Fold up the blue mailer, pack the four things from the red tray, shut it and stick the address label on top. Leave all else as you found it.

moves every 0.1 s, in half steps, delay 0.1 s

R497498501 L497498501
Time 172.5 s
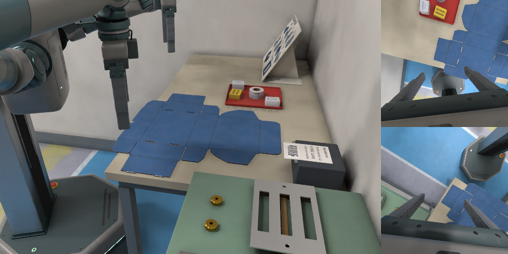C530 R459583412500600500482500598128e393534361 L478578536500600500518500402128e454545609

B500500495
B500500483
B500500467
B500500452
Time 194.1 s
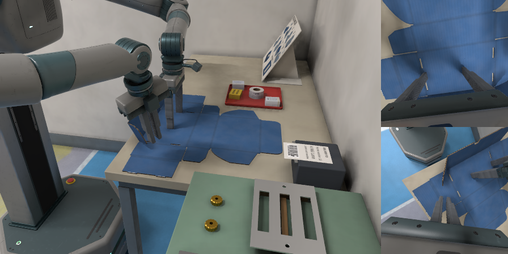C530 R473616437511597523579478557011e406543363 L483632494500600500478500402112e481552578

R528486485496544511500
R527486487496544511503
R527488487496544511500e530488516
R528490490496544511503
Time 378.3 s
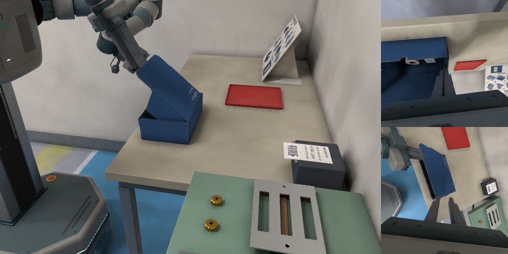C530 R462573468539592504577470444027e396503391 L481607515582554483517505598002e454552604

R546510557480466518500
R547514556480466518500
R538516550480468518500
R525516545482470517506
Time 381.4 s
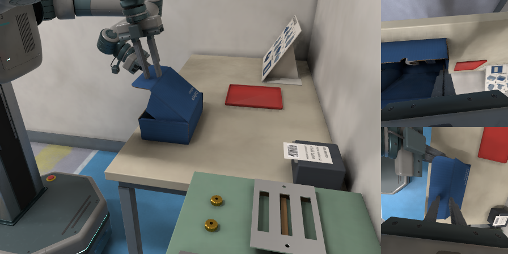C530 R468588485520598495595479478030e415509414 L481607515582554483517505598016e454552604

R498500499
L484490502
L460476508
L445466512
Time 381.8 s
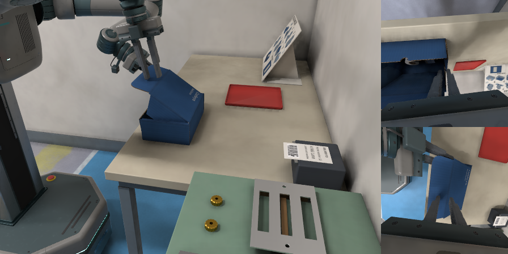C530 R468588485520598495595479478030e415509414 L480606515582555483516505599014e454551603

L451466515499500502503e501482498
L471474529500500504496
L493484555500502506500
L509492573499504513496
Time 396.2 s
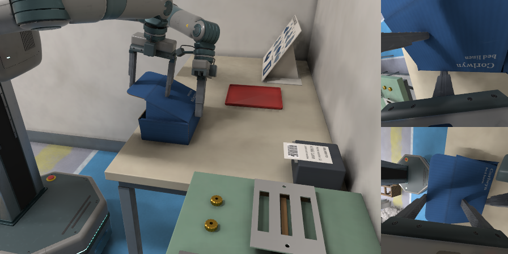C530 R464600485484599504596517478109e421522417 L504619475490591459520542589000e458550570

R507500499498500495500
R508498497499500493500
R508498497497500490500
R508496497498500488500
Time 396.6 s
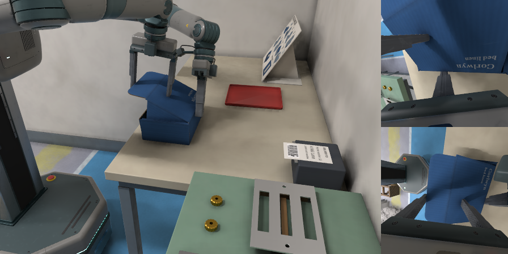C530 R465600485487599503597514478110e421521417 L504619475491591459520542589000e458550570

R508496497498500488500
R508496497498502488500
R508496497496500488500
R510498497497500486500
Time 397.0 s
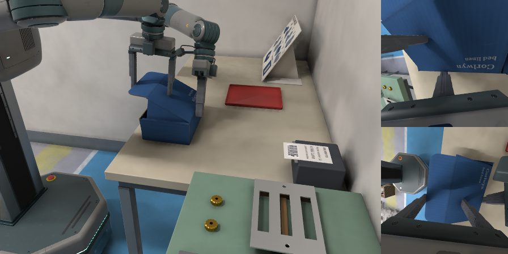C530 R466600485492600502597508477110e420520416 L504619475491591459520542589000e458550570

R510498497497500486500
R510500496497500486500
R510500496497500486500
R510502496497500486500
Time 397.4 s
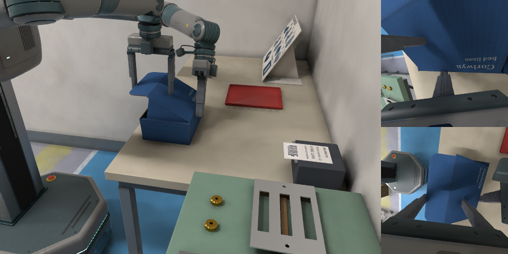C530 R467600484499600500597501478111e419518415 L504619475491591459520542589000e458550570

hold
hold
R507498499498502495500
hold
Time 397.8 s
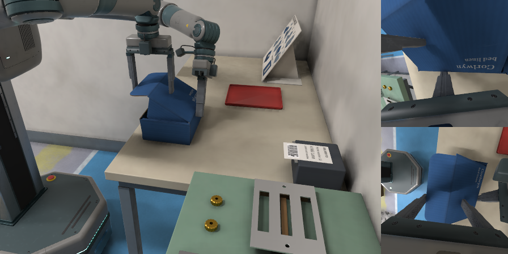C530 R467600484502600500597498478111e419518415 L504619475491591459520542589000e458550570

R505498498
R505500498500500496500
hold
R508500497499500493500
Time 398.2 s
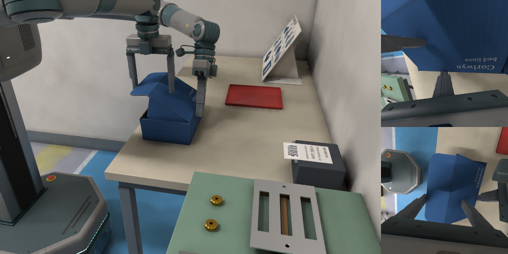C530 R467600484502600500597498477111e419518415 L504619475491591459520542589000e458550570

R510498496497500490500
R510498496497500490500
R510498496497500490500
R510498496497500490500
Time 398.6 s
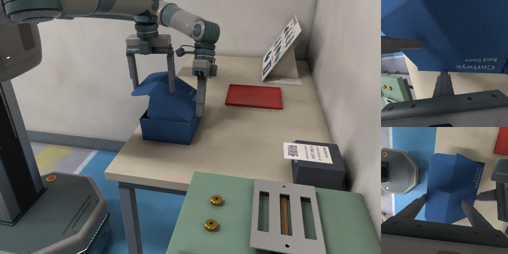C530 R468600484506600499597494477110e419517415 L504619475491591459520542589000e458550570

R513498494498500488500e497492501
R513500494498500488500
R512500496496500488500
R512500496496500488500
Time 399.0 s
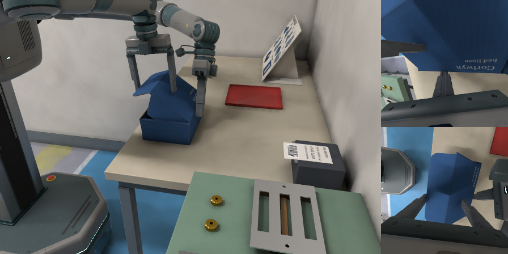C530 R470600484511599498597489478110e418516415 L504619475491591459520542589000e458550570

R512500496496500488500
R512500496498500488500
R512500496498500488500
R514500497497500490500
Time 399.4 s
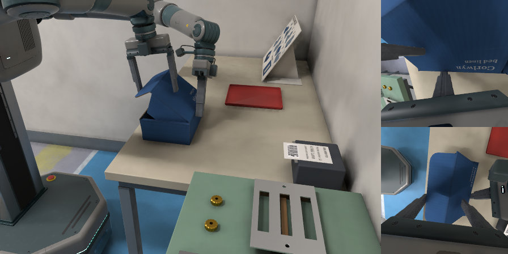C530 R472601483516599497596484478110e418515415 L504619475491591459520542589000e458550570

R515502495497500490500
R515502495497500490500
R515504495497500490500
R512502496497500490500
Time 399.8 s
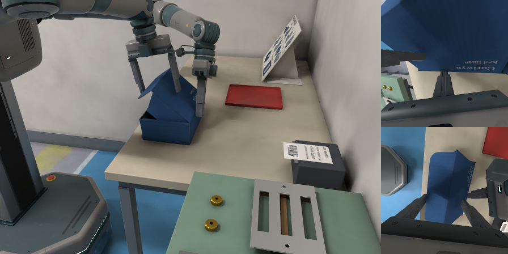C530 R474601483520598495595479478110e418515415 L504619475491591459520542589000e458550570

R510502497
R503496499
R496488500
R488480502501500498500
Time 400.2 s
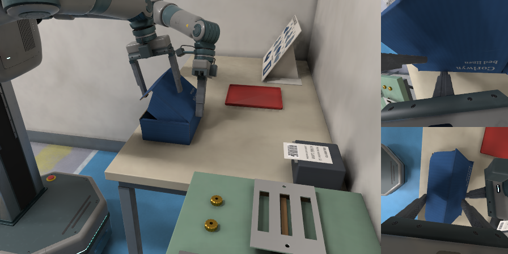C530 R475601483522597495595477478109e418515415 L504619475491591459520542589000e458550570

R481474503500500500493
R479472504
R476472505501500503493
R476470505
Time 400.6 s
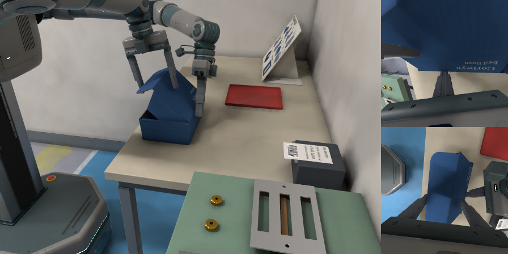C530 R471597483522597495595478478096e417512414 L504619475491591459520542589000e458550570

R475468507501500503490
R474468507
R474470507500500500490
R476468505499500497500
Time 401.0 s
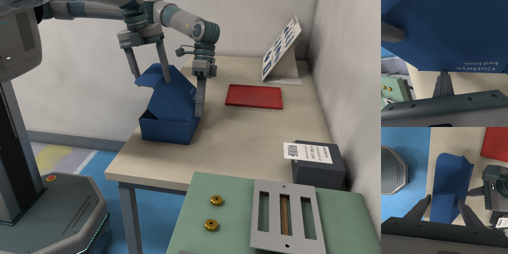C530 R467592484521598495595479478076e415509413 L504619475490591459520542589000e458550570

R479470504
R486478503
hold
R496496500
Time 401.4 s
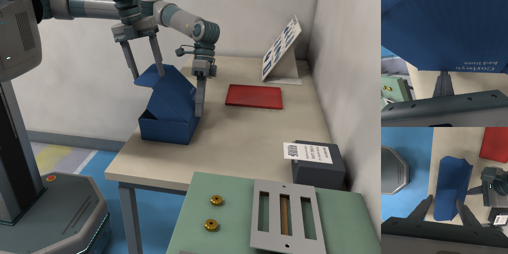C530 R465588485522597495595478478076e414506413 L504619475490591459520542589000e458550570

hold
hold
R497484501501500498497
R497470503501500498494
R497464503
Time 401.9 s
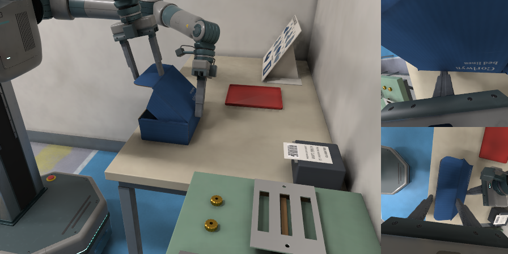C530 R465586485522597495595477478070e413505413 L504619475490591460520542589000e458550570

R497470501
R510480497e500490506
R519486495
R529492492
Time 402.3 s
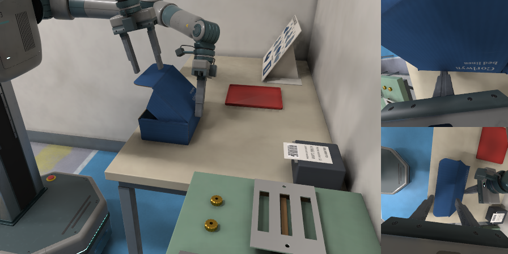C530 R466582485522597495595477478070e412503413 L504619475490591459520542589000e458550570

R529496492
R524502495
R514508497
R506516500
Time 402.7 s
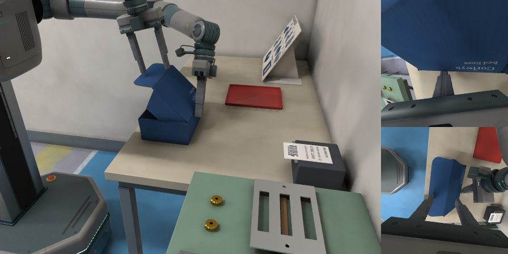C530 R471582483522597495595477478070e413504414 L504619475490591460520542589000e458550570

R502522501
R499526502
R497528501499500497500
R497530501
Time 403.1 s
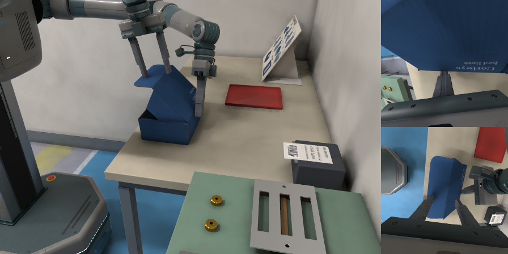C530 R471587484523597495595477478070e415506414 L504619475490591459520542589000e458550570

R497530501499500497500
R497528501499500497500
R500526500
R503524499500500496500
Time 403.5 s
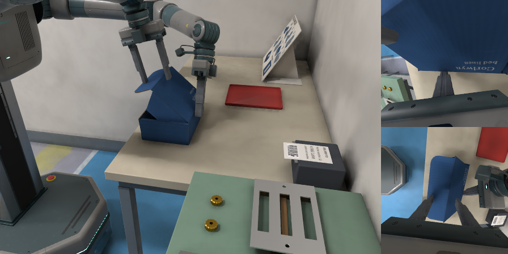C530 R471592484524597495595476478070e416509414 L504619475490591459520542589000e458550570

R503524499
R505524498498500495500
R505524498498500495500
R508522497499500493500
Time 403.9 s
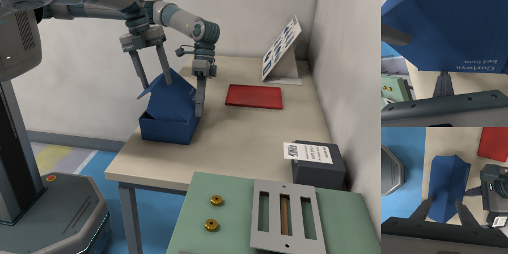C530 R472596484526596494594474478070e416511414 L504619475491591459520542589000e458550570

R510522497499500493500
R510520496499500493500
R510520496499500493500
R510518496499500493500
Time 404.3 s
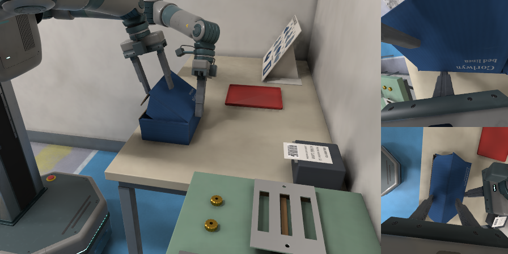C530 R473600483529596494593471479070e417513414 L504619475491591459520542589000e458550570

R510516496499500493500
R508510497
hold
hold
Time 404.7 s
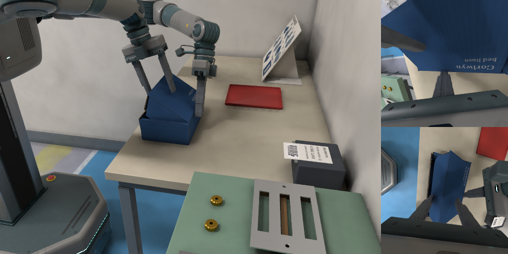C530 R475602483531595493592468479070e418514414 L504619475491591459520542589000e458550570

R501500498499500497500
hold
hold
R501504498499500497500
R501510498
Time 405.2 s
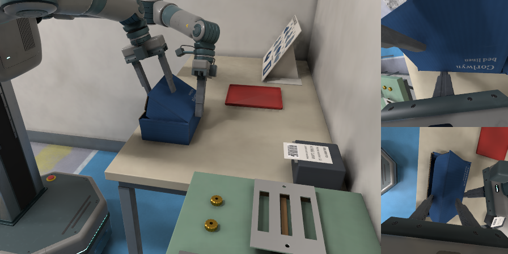C530 R475602483531595493592468479070e418514414 L504619475491591459520542589000e458550570

R501514498498500495500
R501514498e503504503
R501512498
R501510498
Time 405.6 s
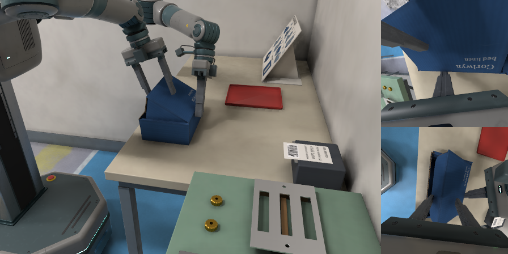C530 R475605483533594493592467479070e418515415 L504619475491591459520542589000e458550570

R498512499
R498512499
R498512499
R498510499500500500500
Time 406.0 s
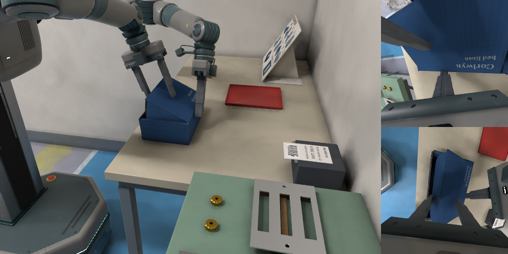C530 R474607483533594492592466479070e418516415 L504619475491591459520542589000e458550570

R496510500
R496508500501500503505
R496508500501500507500
R494504500503500514505
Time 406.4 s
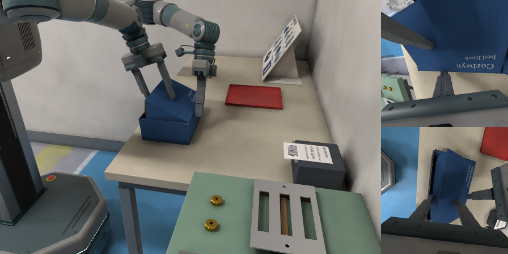C530 R474609483531595493592468479076e419517415 L504619475491591459520542589000e458550570

R491502501503502519500
R488500502505500519504
R486504503506500517500
R486504503505500515504
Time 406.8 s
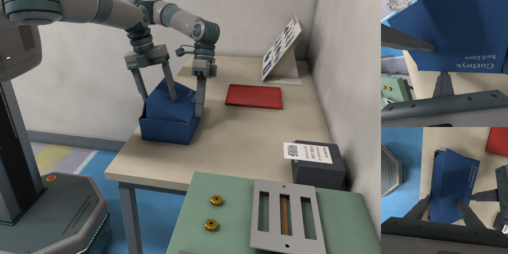C530 R473609483521598495595478478086e419519415 L504619475490591459520542589000e458550570

R484508502503500514500
R486508503503500514500
R488510502502500512500
R491510501501500509500
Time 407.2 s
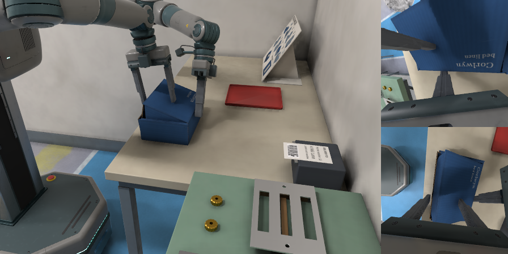C530 R471610483514599497596486477091e420521415 L504619475490591459520542589000e458550570

R494512500501500507500
R494512500
hold
hold
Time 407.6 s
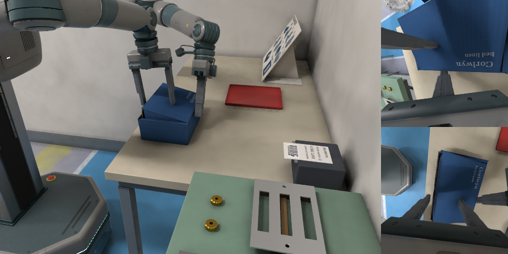C530 R470611484511599498597489477090e420522415 L504619475490591459520542589000e458550570

hold
R496506500500500504500
R496510500
R496514500
R496514500500500504500
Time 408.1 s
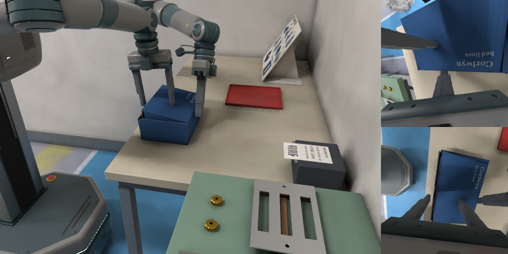C530 R470612484510599498597490477090e420523415 L504619475490591459520542589000e458550570

R496514500
R497514501
R497514501501500503500
R497514501500500504500
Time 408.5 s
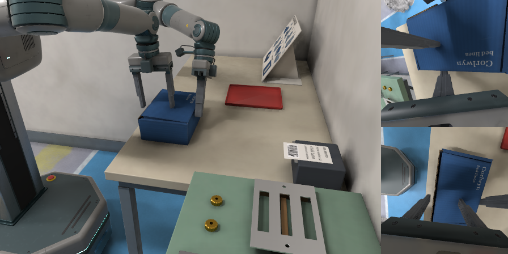C530 R470615484509600498597491477090e421525416 L504619475490591459520542589000e458550570

R497510501
hold
hold
R497494501
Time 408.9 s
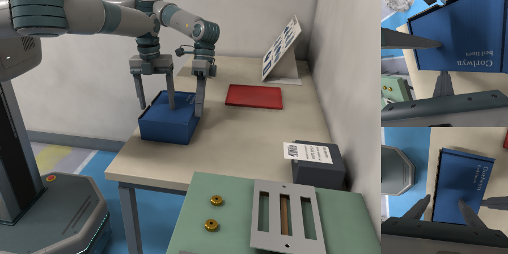C530 R470616484508600498597492477090e421525416 L504619475490591459520542589000e458550570

R496486500
R496476500
R496468500
R497466501
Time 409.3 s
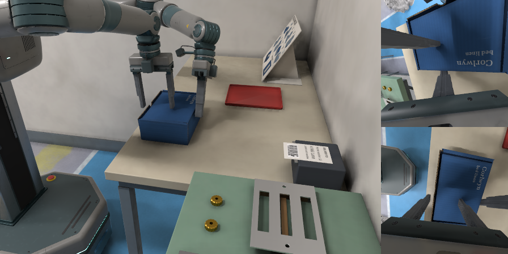C530 R470613484507600498597493477090e421524416 L504619475490591459520542589000e458550570

R497470501e497484503
hold
R497490501
hold
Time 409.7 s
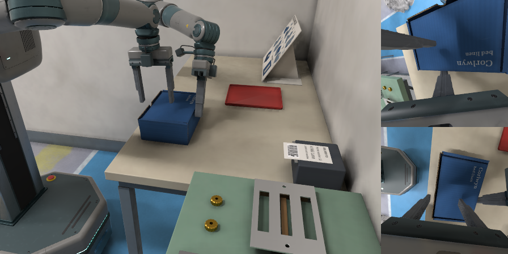C530 R470609484507600498597493477090e420521416 L504619475490591459520542589000e458551570

hold
hold
R497480486506506496492
R499460471512510492483
R502446458515514489500
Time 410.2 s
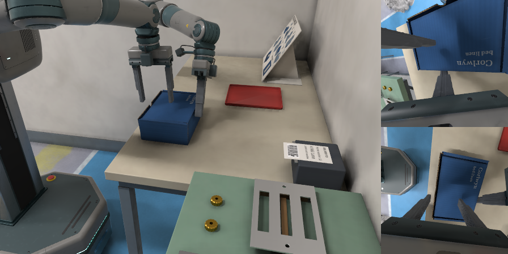C530 R470607483508600500597492476073e418520412 L504619475490591459520542589000e458550570

R505446455515514489493
R512452453518518488500
R521458453521520485493
R533462446525524482500
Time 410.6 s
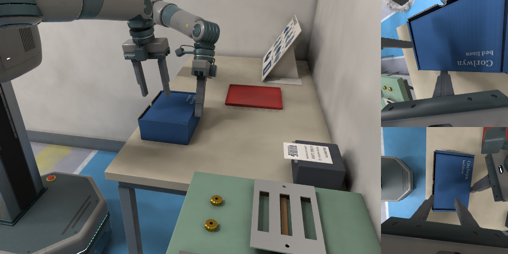C530 R471599475516598509593488465059e410518400 L504619475490591459520542589000e458551570

R541464441527526481493
R551470439529526482500e453522436
R561474440527526481493
R565478446527526481500
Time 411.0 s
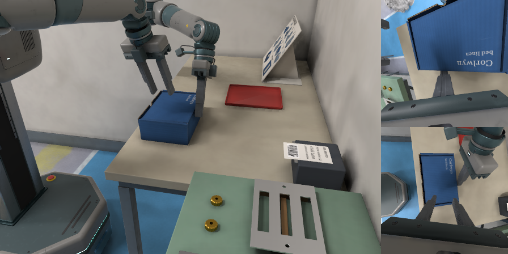C530 R479593464529593521585486449045e401521387 L504619475490591460520542589000e458550570

R565482451528526479496
R566486455528526479500
R562490458528526479496
R563490461528526479500
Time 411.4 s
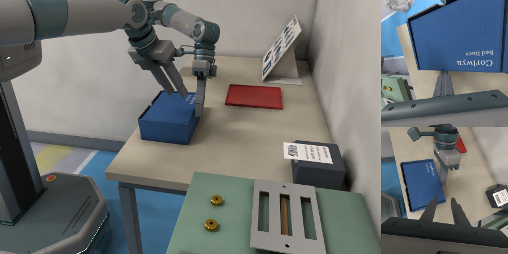C530 R491590456543585531574486434037e396527381 L504619475490591460520542589000e458550570

R563492461528528479496
R565490462528528479500
R566490464528526479496e492536488
R569492468528526479500
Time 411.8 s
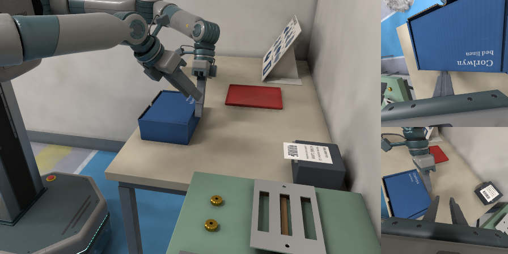C530 R503589448558573536561491421029e393534377 L504619475490591460520542589000e458550570

R575492470528526479497
R578496471528526479500
R576498472525526480500
R552498482517518485500
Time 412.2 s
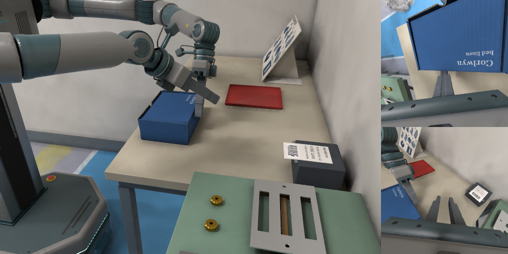C530 R517588443572559537547499412026e394541377 L504619475490591460520542589000e458550570

R525496493
hold
hold
hold
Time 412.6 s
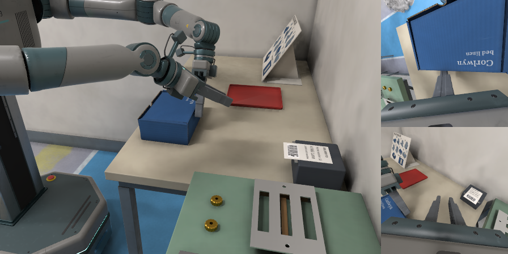C530 R522588441576553536542502409026e394543378 L504619475490591460520542589000e458550570

hold
hold
R500498504
hold
hold
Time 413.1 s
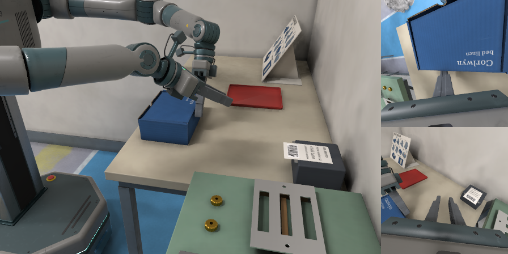C530 R522588441577553536542502409026e394544378 L504619475490591460520542589000e458550570

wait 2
R498498506
R499498508504500500500
R500498517510500502500e509504506
R502496527519500501500
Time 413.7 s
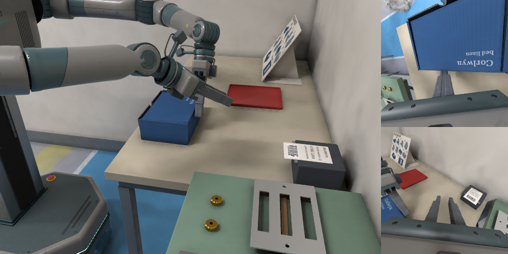C530 R522588442577553537542503409026e395544378 L504619475490591460520542589000e458550570

R507494537525502502500e516508513
R510492545533502503500
R515488549540504501500e522518520
R519484549549506502500e520524519
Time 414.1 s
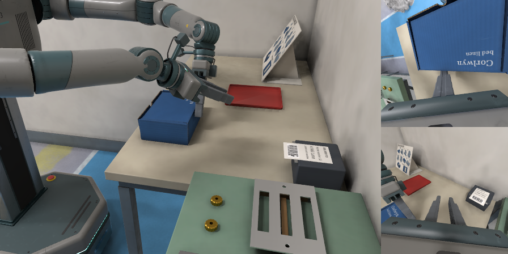C530 R524588448576548544541519411026e397546380 L504619475490591460520542589000e458550570

R525480545556510501500e523526522
R533478537559514502500
R542472525562520501500e521538523
R545474512565526500500
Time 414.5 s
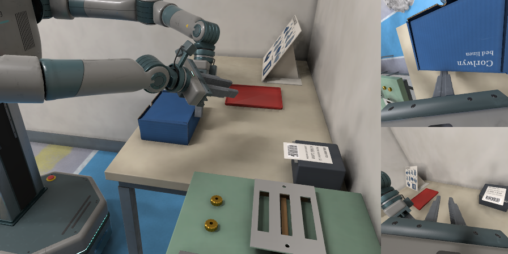C530 R529585455578532553535548420026e400550383 L504619475490591460520542589000e458550570

R552478495566530501500e523540529
R555482475566536503500e522548531
R555496460565540505500
R555512438564546507500
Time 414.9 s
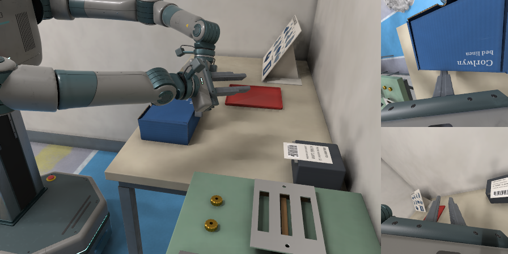C530 R538581454587514548521577439026e403556387 L504619475490591460520542589000e458550570

R552530424561550510500
R544540418555550509500
R534550417547548511500e518540531
R522560418542546513500
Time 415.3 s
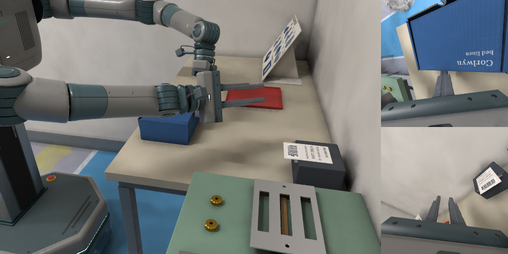C530 R548587440597506524502595468026e406562392 L504619475490591460520542589000e458550570

R514566424538544513500
R506564431532540513500
R500562442525536512500
R496552451521530513500
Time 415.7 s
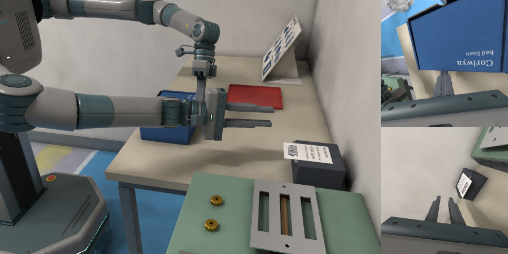C530 R551599427599511501489599491026e408568395 L504619475490591460520542589000e458550570

R495542465515522510500
R494528478510514506500
R494516489505508504500
hold
